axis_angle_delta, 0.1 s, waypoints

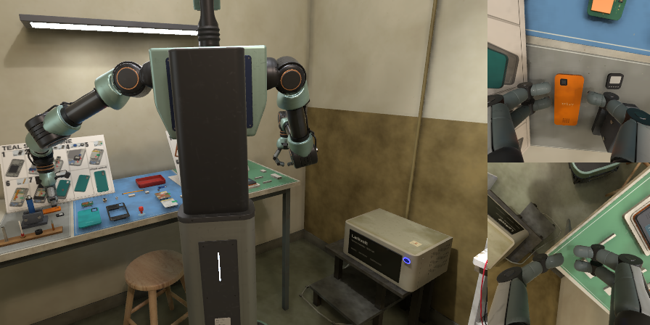R 490 -321 95, 0 0 -100, 20 98 0, 13, tips 0 -15 130, 12 14 130, -12 15 131. L 322 707 26, 0 0 -100, -85 -53 0, 47, tips 0 33 130, 12 -31 131, -12 -31 131. Base. Camera -872 -36 511, 96 -6 -27, -7 -100 -3

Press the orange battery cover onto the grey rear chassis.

right position: 0.0 0.0 0.0; rotation: 0.14 -0.17 0.98 0.5; gripper: 1.4; thumb: 0.0 0.0 0.0; index: 0.0 0.0 0.0; middle: 0.0 0.0 0.0
left position: 0.1 0.0 0.1; rotation: -0.80 0.21 0.56 0.3; gripper: 4.7; thumb: 0.0 0.0 0.0; index: 0.0 0.0 0.0; middle: 0.0 -0.1 0.0
base: 0.0 0.0 0.0
